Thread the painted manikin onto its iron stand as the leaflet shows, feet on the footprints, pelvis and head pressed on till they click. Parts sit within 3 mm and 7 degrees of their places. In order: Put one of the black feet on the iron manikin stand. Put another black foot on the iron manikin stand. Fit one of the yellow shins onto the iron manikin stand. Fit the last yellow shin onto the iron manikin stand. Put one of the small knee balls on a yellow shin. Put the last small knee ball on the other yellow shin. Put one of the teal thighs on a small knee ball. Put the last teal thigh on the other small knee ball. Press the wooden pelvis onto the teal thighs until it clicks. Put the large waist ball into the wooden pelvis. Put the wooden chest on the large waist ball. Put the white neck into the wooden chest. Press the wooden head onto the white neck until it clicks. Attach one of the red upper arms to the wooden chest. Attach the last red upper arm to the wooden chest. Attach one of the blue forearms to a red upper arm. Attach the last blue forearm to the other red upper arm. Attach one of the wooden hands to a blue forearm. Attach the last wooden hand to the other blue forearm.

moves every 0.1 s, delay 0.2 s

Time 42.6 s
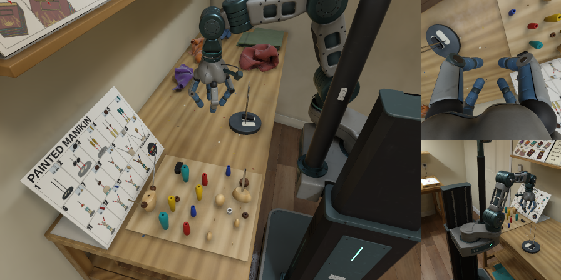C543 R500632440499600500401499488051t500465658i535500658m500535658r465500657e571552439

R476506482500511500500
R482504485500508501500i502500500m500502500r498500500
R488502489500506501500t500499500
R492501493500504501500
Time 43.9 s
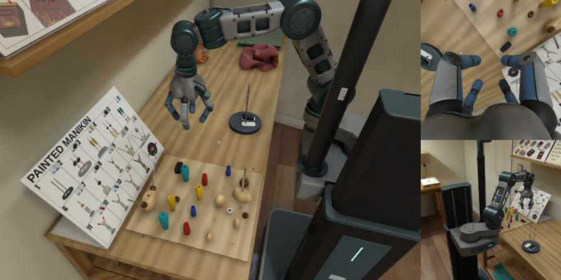C543 R484636426499600500401499515067t500457659i545500659m500543659r455500659e556558430

Ri544500483m500534495r456500483
Rt500483496i526500485r475500486
Ri514500489r486500489
Ri510500492m500504499r490500492
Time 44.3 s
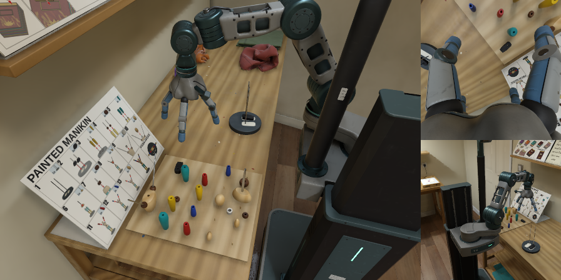C543 R484636426499600500401499515158t500410659i612500647m500587659r388500647e556558430

R500500499t500505500m500495500
R498503498t500512500i503500498m500488500
R496507496
R493512493t500510499m500489499
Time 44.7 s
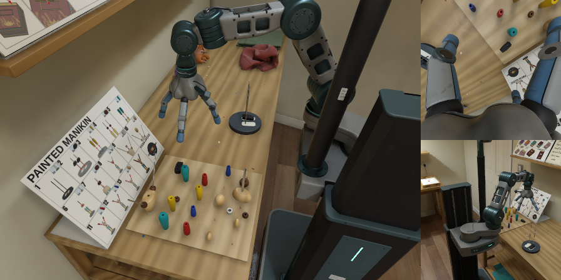C543 R484636426499600500401499515161t500410658i624500638m500590658r376500638e556558430

R490517490t500510499m500489499
R486523487t500511500m500489500
R484529485t500512500m500488500
R485533486t500512500m500487500
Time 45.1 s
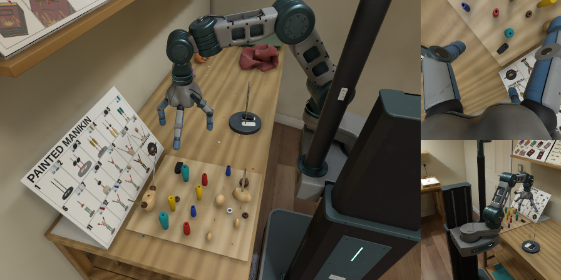C543 R481642423500600500401500515132t500424657i624500638m500576657r375500638e552560429

R488535488t500511500m500488500
R492532491t500512500m500488500
R495527493t500512500m500488500
R497518495t500512500m500488500
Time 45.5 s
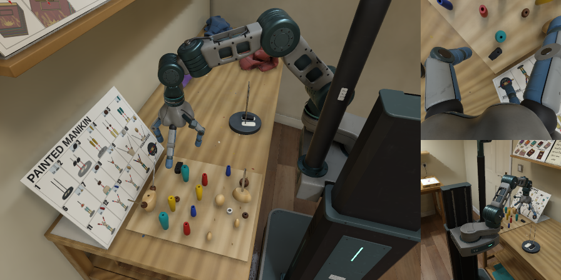C543 R475658417500600501401500515101t500440658i624500638m500560657r375500638e542568424

R498511498t500512496m500488499
Rt500512486m500488490
R500501500t500511480m500488482
Rt500512475m500486472
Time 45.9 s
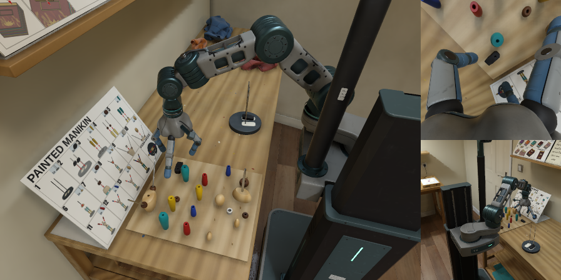C543 R474663415500600500401500515076t500454656i624500638m500548657r375500638e540571423

Rt500511482m500488478
Rt500511489m500490485
Rt500498500m500502500r501500501
Rt500503498i498500502m500495496r503500503
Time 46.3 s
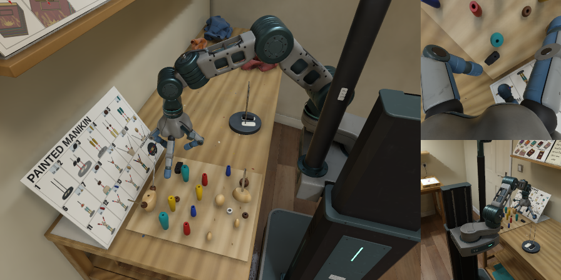C543 R473663415500600500401499515044t500469629i624500638m500532631r375500638e540571423

Rt500501500i496500504m500499499r506500505
Rt500498507i497500503m500503506r505500504
Rt500479524i499500501m500523524r501500501
Rt500457529i502500498m500548530r497500497
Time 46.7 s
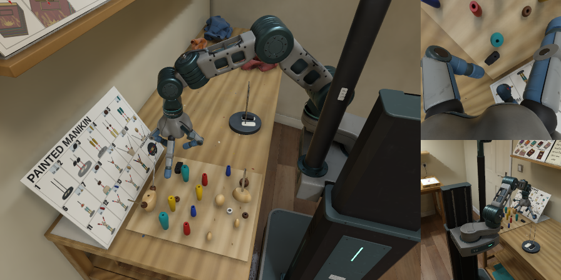C543 R473663415500600500401499515038t500472628i622500640m500529628r379500641e540571423

Rt500444521i503500497m500556522r495500496
Rt500455507m500541509
hold
Rt500491498m500511498
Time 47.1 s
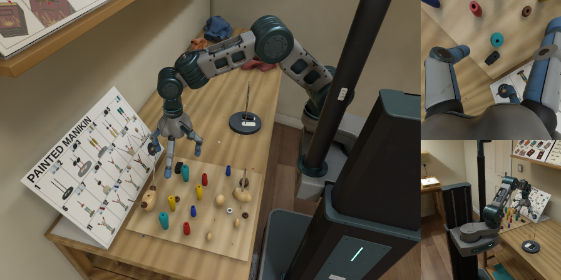C543 R473663415499600500401499515136t500422659i623500639m500577659r377500639e540571423

Rm500506499
Rt500504500m500497499
R500501500498500500500t500512500m500488500
R500502500497500500500t500512500
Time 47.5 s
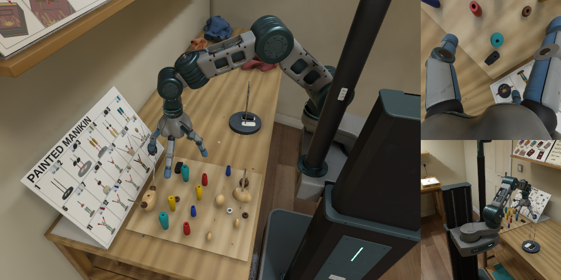C543 R473663415499600500401499515161t500407657i624500638m500592658r376500638e540571423

R501504501496500500500t500511500m500489500
R501506500495500501500t500511500m500489500
R501508501494500501500t500512500m500489500
R500508501494500501500t500511500m500489500
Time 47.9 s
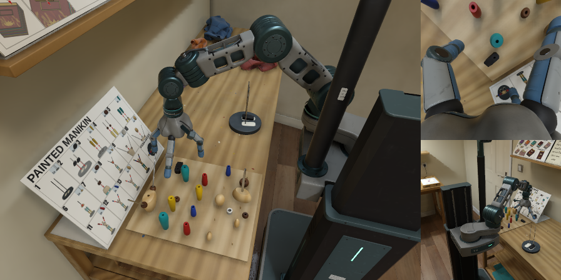C543 R474665415499600496401500514139t500421658i624500638m500579658r376500638e540571425

R500511501495500501500t500511500m500489500
R500514500t500511500m500489500
R501517500t500511500m500489500
R500517500499500500500t500511500m500489500
